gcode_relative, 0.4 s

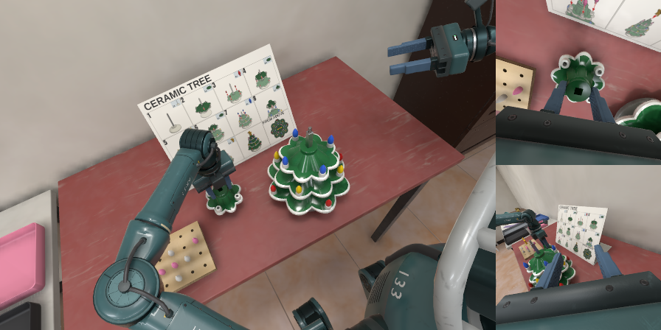R 484 -246 1111, 59 76 -26, 79 -61 0, 56. L 522 232 885, 0 0 -100, 11 -99 0, 42. Base. Camera 128 231 1518, 56 -13 -82, -43 -89 -15

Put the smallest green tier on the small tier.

T2 G91 G1 X-3.2 Y-3.7 Z30.8 A-0.1 B0.0 C-0.6 S31.7
